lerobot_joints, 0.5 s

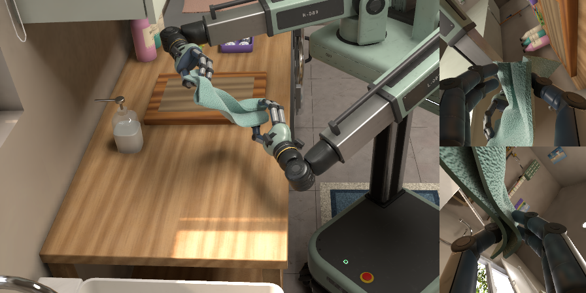R joints 29 85 149 90 -103 -141, 620 -221 298, 29 96 3, -69 19 70, 2, tips 0 -13 146, 12 6 148, -12 6 147. L joints -9 68 148 93 -102 -144, 496 -148 158, -33 -94 12, 47 -28 -84, 37, tips 0 27 146, 12 -27 146, -12 -27 147. Torso joints 710. Camera 1302 800 1051, -45 -64 -62, -77 63 -9
{"right_j1.pos": 29.4, "right_j2.pos": 85.4, "right_j3.pos": 149.0, "right_j4.pos": 90.2, "right_j5.pos": -102.8, "right_j6.pos": -140.5, "right_grip.pos": 1, "right_thumb_x.pos": 0.0, "right_thumb_y.pos": -12.7, "right_thumb_z.pos": 146.3, "right_index_x.pos": 11.5, "right_index_y.pos": 5.9, "right_index_z.pos": 147.9, "right_middle_x.pos": -11.5, "right_middle_y.pos": 6.0, "right_middle_z.pos": 147.2, "left_j1.pos": -9.2, "left_j2.pos": 68.1, "left_j3.pos": 148.4, "left_j4.pos": 93.1, "left_j5.pos": -102.1, "left_j6.pos": -143.6, "left_grip.pos": 29, "left_thumb_x.pos": 0.0, "left_thumb_y.pos": 27.0, "left_thumb_z.pos": 145.9, "left_index_x.pos": 11.5, "left_index_y.pos": -26.7, "left_index_z.pos": 146.4, "left_middle_x.pos": -11.5, "left_middle_y.pos": -26.6, "left_middle_z.pos": 146.8, "t1.pos": 710.2}

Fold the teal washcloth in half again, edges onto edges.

{"right_j1.pos": 29.4, "right_j2.pos": 85.4, "right_j3.pos": 149.0, "right_j4.pos": 90.2, "right_j5.pos": -102.8, "right_j6.pos": -140.5, "right_grip.pos": 0, "right_thumb_x.pos": 0.0, "right_thumb_y.pos": -1.4, "right_thumb_z.pos": 141.8, "right_index_x.pos": 11.5, "right_index_y.pos": -3.1, "right_index_z.pos": 143.8, "right_middle_x.pos": -11.5, "right_middle_y.pos": -2.4, "right_middle_z.pos": 144.1, "left_j1.pos": -9.5, "left_j2.pos": 66.9, "left_j3.pos": 165.5, "left_j4.pos": 94.6, "left_j5.pos": -104.3, "left_j6.pos": -144.3, "left_grip.pos": 14, "left_thumb_x.pos": 0.0, "left_thumb_y.pos": 15.7, "left_thumb_z.pos": 145.9, "left_index_x.pos": 11.5, "left_index_y.pos": -18.4, "left_index_z.pos": 146.4, "left_middle_x.pos": -11.5, "left_middle_y.pos": -17.2, "left_middle_z.pos": 146.8, "t1.pos": 710.3}
